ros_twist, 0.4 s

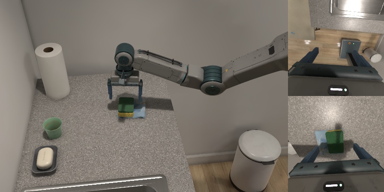R 704 -440 86, 3 -1 -100, 99 -12 3, 110. L 451 379 298, 0 0 -100, 0 -100 0, 110. Camera 742 598 987, -8 -75 -66, -99 12 -1

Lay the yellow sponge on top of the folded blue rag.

right_twist: {linear: {x: -0.029, y: 0.009, z: 0.101}, angular: {x: -0.18, y: -0.56, z: 0.00}}
right_gripper: {position: 0.110}
left_twist: {linear: {x: 0.000, y: 0.000, z: 0.000}, angular: {x: 0.00, y: 0.00, z: 0.00}}
left_gripper: {position: 0.110}
